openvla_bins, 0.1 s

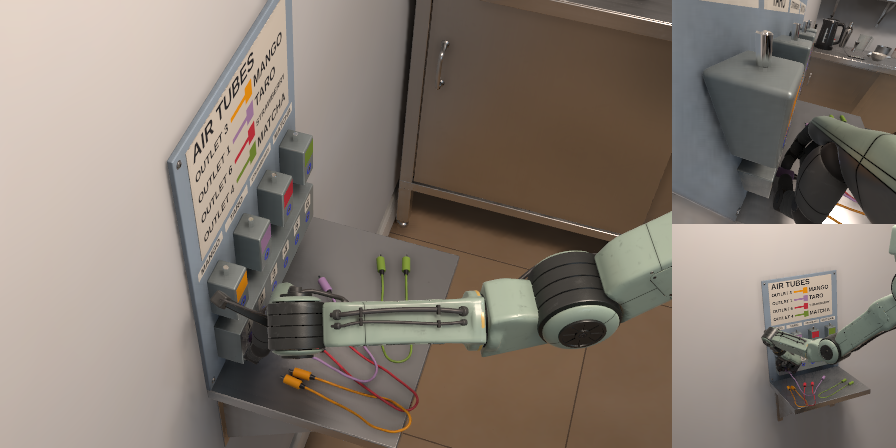R -116 176 1449, -43 58 69, 38 -58 72, 0, tips 20 42 128, 25 67 131, 8 54 76, -14 52 67. Camera 1291, 1 -64 -77

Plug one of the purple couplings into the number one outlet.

127 128 128 128 128 128 0 128 128 128 128 128 128 128 128 128 128 128 128
